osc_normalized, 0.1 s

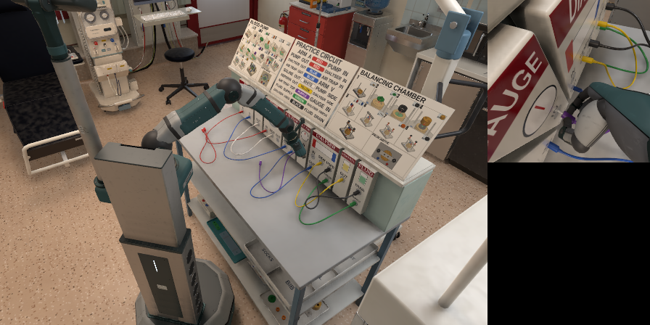R 500 -532 981, 72 3 -69, -54 -59 -60, 1, tips 17 35 106, 19 56 108, 6 45 63. Base. Camera -825 -526 1978, 75 16 -64, 21 -98 0

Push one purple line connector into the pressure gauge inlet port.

[0.003, 0.002, -0.004, 0.000, 0.000, 0.000, 0.99, 0.000, 0.000, 0.000, 0.000, 0.000, 0.000, 0.000, 0.000, 0.000, 0.000, 0.000, 0.000]
